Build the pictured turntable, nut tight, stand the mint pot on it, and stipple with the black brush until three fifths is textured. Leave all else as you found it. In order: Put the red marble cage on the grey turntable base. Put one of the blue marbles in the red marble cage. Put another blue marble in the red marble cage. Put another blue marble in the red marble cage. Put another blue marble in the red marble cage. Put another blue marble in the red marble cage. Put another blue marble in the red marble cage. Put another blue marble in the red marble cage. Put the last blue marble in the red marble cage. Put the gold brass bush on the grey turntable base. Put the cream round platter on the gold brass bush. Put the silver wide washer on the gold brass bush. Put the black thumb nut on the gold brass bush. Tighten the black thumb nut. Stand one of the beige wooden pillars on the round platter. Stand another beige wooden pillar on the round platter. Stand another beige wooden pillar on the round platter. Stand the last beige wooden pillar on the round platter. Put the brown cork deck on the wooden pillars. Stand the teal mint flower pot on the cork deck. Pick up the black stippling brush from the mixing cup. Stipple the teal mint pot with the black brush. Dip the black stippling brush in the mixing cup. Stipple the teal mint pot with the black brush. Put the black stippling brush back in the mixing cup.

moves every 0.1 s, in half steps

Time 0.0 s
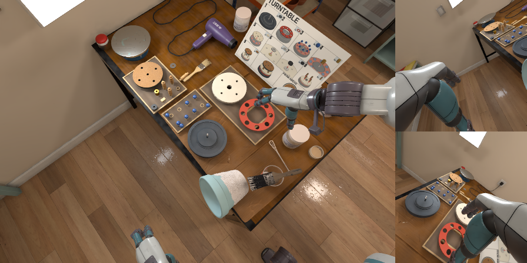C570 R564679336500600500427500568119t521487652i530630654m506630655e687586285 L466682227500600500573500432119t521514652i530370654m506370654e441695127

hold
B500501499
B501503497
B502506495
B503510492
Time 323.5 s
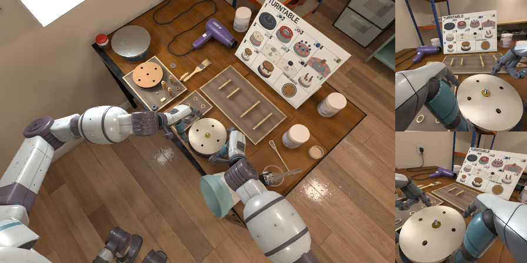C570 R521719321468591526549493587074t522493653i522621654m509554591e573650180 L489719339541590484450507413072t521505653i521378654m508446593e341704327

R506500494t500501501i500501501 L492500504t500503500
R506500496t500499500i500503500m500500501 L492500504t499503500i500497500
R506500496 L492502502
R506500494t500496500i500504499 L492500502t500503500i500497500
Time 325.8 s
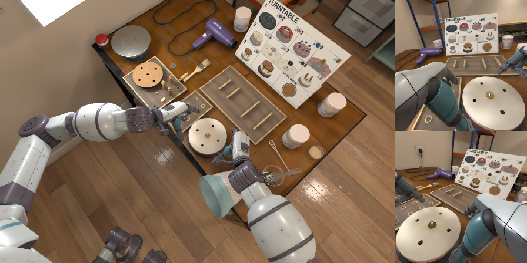C570 R524716319468591526549493587081t522489653i521627654m509554593e573649176 L485715341541590483451507413082t522512652i522373653m508446593e338702327

R520456492498498500500 L482430518500498502500i500504501
R526448495498494498500i500499500 L477426533500494506500i500504501
R532462503496484494500i500501500 L477442559500486512500t500496500i500505500
R534478513496476492500i500499500 L484466580502478518500t500495500i500506500
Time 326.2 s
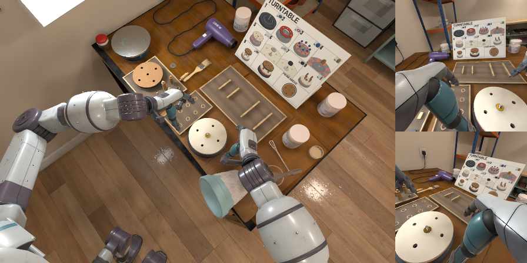C570 R529707318468592522542493590081t521489653i521627654m509554593e573644173 L480701349537592486456505410072t522506653i522380655m508446593e338693331

R533494521496470490500t500499500i500502500 L488486594503474522500t500495500i500505500e539460523
R533502523496470490500t500501500i500499500 L490494596503474522500t500495500i500505500
R531504523496470490500t500499500i500502500 L488492596503474522500t500495500i500506500
R531502521496470490500t500499500 L486492594503474522500t500494500
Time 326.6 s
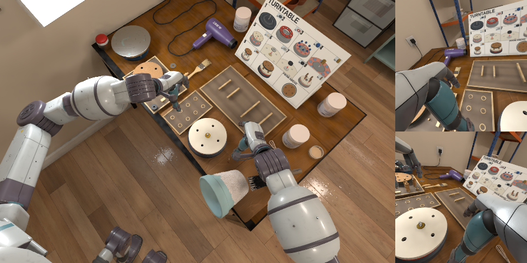C570 R536707322471595512522494597081t521489653i521626654m509554593e573641178 L478699369525596493472500404062t522499653i522387655m508446593e346686335

R533500521496470490500e497494530 L486492592505474524500i500505500
R533500521496470490500t500501500i500500501 L488496590505474524500t500495500i500506500e550460517
R531500521496470490500t500499500i500501500 L490496594505474524500t500493500i500506500
R530502519496470490500t500502501i500498501 L488498596505474522500i500506499
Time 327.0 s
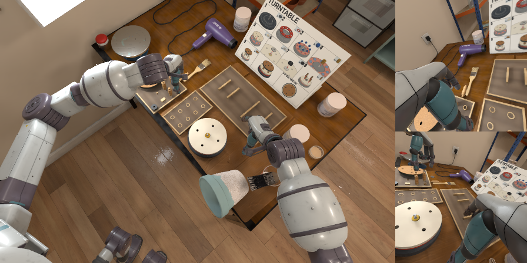C570 R542707325475597505504496600082t522489652i521628653m509554593e572641184 L475698385513599497488498401054t522494653i522393655m508446593e356679338

R528504517496472490500t500498500i500501500 L484506596502472520500t500494499i500506496
R526502517496474492500 L478512597502470516500t500493494i500506492
R518502516498480494500t500498499i500502499 L472520597502468512500t501490486i500505491e540480503
R516500512498484494500t500499500i500501500 L466528597504468508500t501495491i501504492
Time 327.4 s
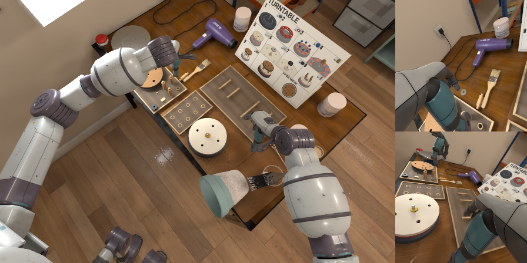C570 R547708329481598498484499599083t522487652i521626654m509554593e571644191 L470701407501600498511498401037t523481645i522402646m508446593e366674339

R510500506498488494500t500499500i500503499 L462534595504466504500t501495490i501504492
R508500504498492496500 L462538595504466502500t501494491i501504492
L466550585502470502500i502504493
R504500502 L472564571502474502500i501504496e530506495
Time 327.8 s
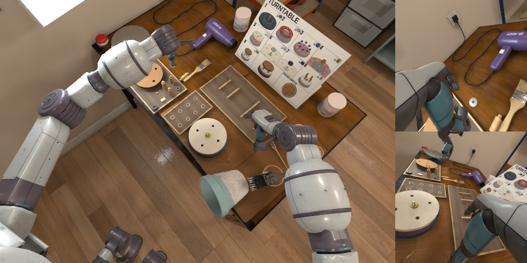C570 R549708329483598496479500598085t521486652i521629653m509554593e570644194 L462709425500600498532498405028t524475634i524407636m508446593e374673339

L485574542504484500500t500499499i500499500
L494572518t500499502i500503500m500500499
L502566502t500502500i500502499m500499500
L502554500t500499499
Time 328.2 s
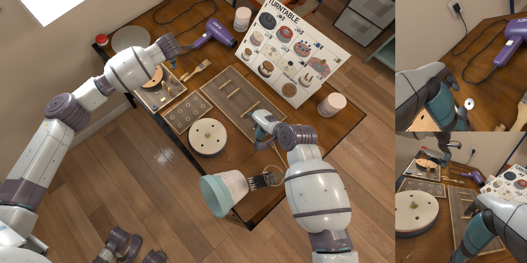C570 R549708329483599496479500598085t521486652i521630653m509554593e570644194 L461723429500600500537500407027t524475635i525410635m508446592e376678338

L502538500t501495497i501504498m500500499
L502524500t500500499i500499500m500500501
Lt500499500i500501500
Lt500501501i500498501m500500501
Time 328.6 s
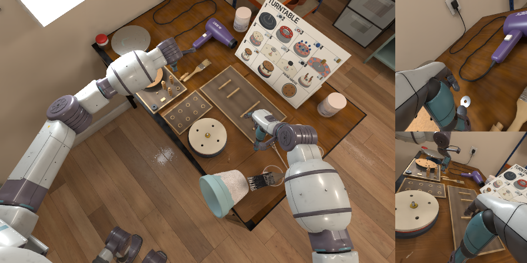C570 R549708329483599496479500598085t521486652i521630653m509554593e571644194 L462727429500600500537500407024t524473633i525411635m508446593e377681337

L498500500
Li500499500
hold
hold
L502504502
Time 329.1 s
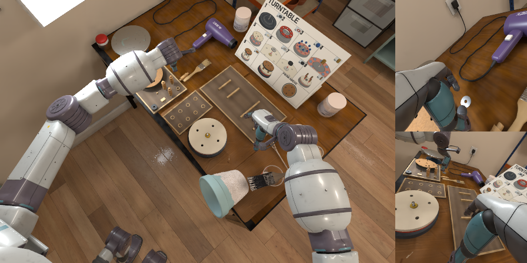C570 R549708329483598496479500598085t521486652i521630653m509554593e571644194 L461727429500600500537500407024t524473634i525410635m508446593e376681337

L502508502
L500512500
L500514500
L500516502
